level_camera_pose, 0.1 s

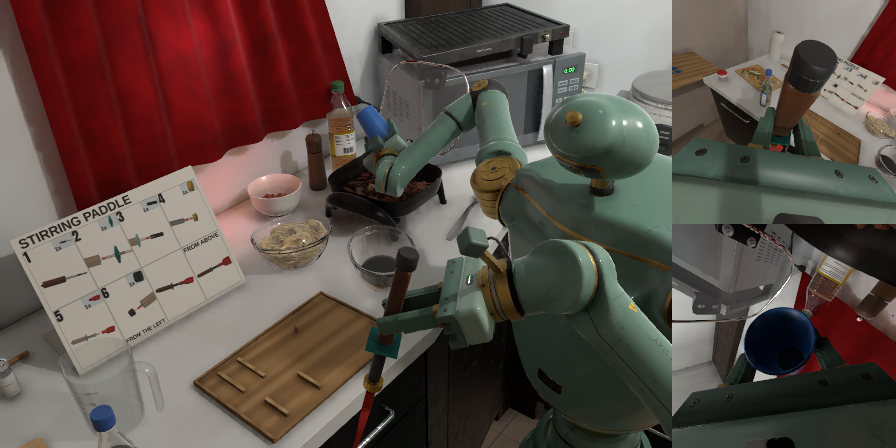R 59 682 1601, -7 -15 99, -80 61 3, 66. L 26 501 622, -90 36 23, 25 0 97, 26. Base. Camera 1801, -4 51 86, 100 8 0
R515671650493485599420561503066 L506625405410536523525500597026 B500500500

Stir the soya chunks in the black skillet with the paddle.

R514672651492489599424565501057 L507625405410536523525500597000
